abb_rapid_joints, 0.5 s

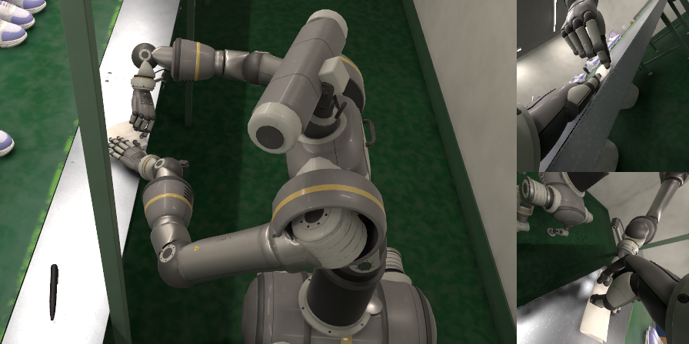R joints 52 56 -24 81 104 -89 -119, 599 -344 820, 35 21 -91, -46 89 3, 11, tips 14 23 105, 18 56 105, 5 36 58, -8 34 51, -18 33 47. L joints 75 -3 -90 77 -5 -44 65, 609 -262 761, 35 -25 -90, -64 64 -43, 25, tips 46 -87 62, 22 -121 81, 3 -129 86, -15 -122 82, -33 -104 71. Torso joints 169. Camera 360 800 1910, -6 -69 -73, -99 -2 11
T_ROB_R: MoveAbsJ [51.7,56.1,-23.5,81.0,103.9,-88.7,-119.4], vmax, fine, tool0;
T_ROB_R: g_MoveTo 10.9;
T_ROB_R: Set_thumb [13.6,22.6,105.1];
T_ROB_R: Set_index [17.6,55.6,105.1];
T_ROB_R: Set_middle [5.3,36.5,57.6];
T_ROB_R: Set_ring [-8.0,34.2,51.2];
T_ROB_R: Set_little [-18.0,32.9,46.8];
T_ROB_L: MoveAbsJ [74.9,-2.7,-89.8,76.6,-4.8,-43.8,64.6], vmax, fine, tool0;
T_ROB_L: g_MoveTo 25.0;
T_ROB_L: Set_thumb [46.3,-87.5,62.1];
T_ROB_L: Set_index [21.7,-121.3,80.6];
T_ROB_L: Set_middle [3.1,-128.8,85.7];
T_ROB_L: Set_ring [-15.2,-121.7,81.6];
T_ROB_L: Set_little [-33.3,-103.7,71.0];
Set_torso [168.7];

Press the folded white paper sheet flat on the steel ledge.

T_ROB_R: MoveAbsJ [51.1,56.6,-23.0,83.1,104.3,-88.3,-118.0], vmax, fine, tool0;
T_ROB_R: g_MoveTo 11.2;
T_ROB_R: Set_thumb [15.0,22.3,105.2];
T_ROB_R: Set_index [17.7,55.5,106.1];
T_ROB_R: Set_ring [-8.1,34.3,51.0];
T_ROB_R: Set_little [-17.6,32.9,47.7];
T_ROB_L: MoveAbsJ [75.1,-2.8,-89.9,76.8,-4.5,-44.0,64.3], vmax, fine, tool0;
T_ROB_L: g_MoveTo 24.8;
T_ROB_L: Set_thumb [47.4,-86.6,63.0];
T_ROB_L: Set_index [22.7,-118.3,83.6];
T_ROB_L: Set_middle [3.2,-128.1,86.3];
T_ROB_L: Set_ring [-15.0,-121.2,82.3];
T_ROB_L: Set_little [-33.4,-103.7,71.0];
Set_torso [167.6];
